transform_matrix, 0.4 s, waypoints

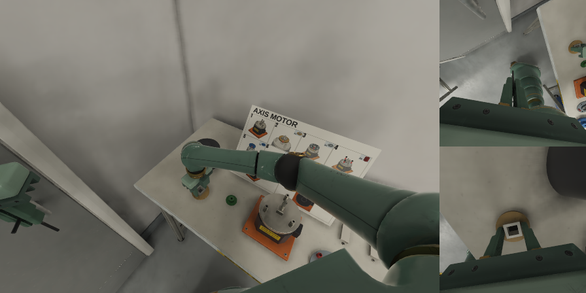R 478 -58 20, 0 -1 -100, 53 -85 1, 37. L 345 268 311, 1 0 -100, 0 -100 0, 4. Base. Camera 120 -25 629, 66 -21 -72, -31 -95 0
right matrix: 0.846 0.533 -0.004 0.478 0.533 -0.846 -0.009 -0.058 -0.008 0.006 -1.000 0.020; gripper: 0.037
left matrix: 1.000 -0.003 0.007 0.345 -0.003 -1.000 -0.001 0.268 0.007 0.001 -1.000 0.311; gripper: 0.004
base: 0.000 0.000 0.000

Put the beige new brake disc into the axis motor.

right matrix: 0.846 0.533 -0.003 0.478 0.533 -0.846 -0.010 -0.058 -0.007 0.007 -1.000 0.028; gripper: 0.000
left gripper: 0.000
base: 0.000 0.000 0.001
